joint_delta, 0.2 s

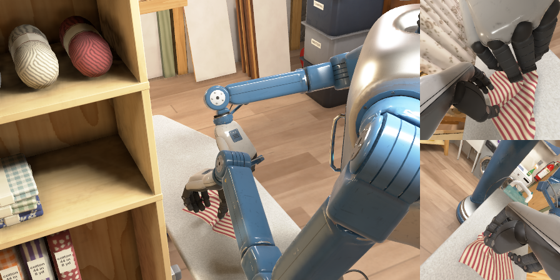R joints 30 51 -45 95 86 -97 -111, 542 -363 965, 7 -5 -100, -79 60 -9, 0, tips 21 59 175, 30 76 178, 6 72 175, -17 97 172, -39 73 155. L joints 21 -1 -57 91 -2 -71 34, 591 -224 924, 0 -1 -100, -89 45 0, 49, tips 21 -32 177, 30 -103 178, 6 -102 178, -18 -103 173, -39 -105 155. Torso joints 641. Camera 84 985 2028, 32 -78 -54, -93 -36 -5

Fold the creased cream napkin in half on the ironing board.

R500500500499500500499500t502511496i499489496m500501500r500500500l500500500 L484493495500458485542495t500495499i500503500m500501500r500502500l500500500
